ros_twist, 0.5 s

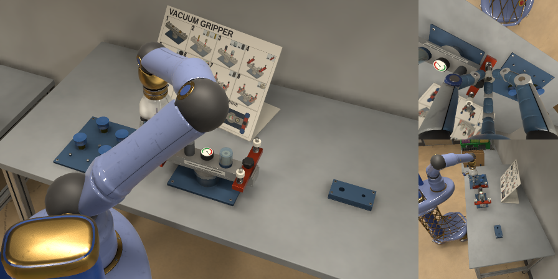R 364 -185 177, -1 0 -100, 53 85 0, 16, tips 0 -15 146, 15 8 146, -14 8 146. Base. Camera -682 -165 1145, 72 -10 -68, -13 -99 1

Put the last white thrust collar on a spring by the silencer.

twist: {linear: {x: 0.000, y: 0.000, z: -0.015}, angular: {x: 0.00, y: 0.00, z: 0.00}}
gripper: {position: 0.001}
thumb: {thumb_x: 0.000, thumb_y: 0.000, thumb_z: 0.000}
index: {index_x: 0.000, index_y: 0.000, index_z: 0.000}
middle: {middle_x: 0.000, middle_y: 0.000, middle_z: 0.000}
cmd_vel: {linear: {x: 0.000, y: 0.000}, angular: {z: 0.000}}
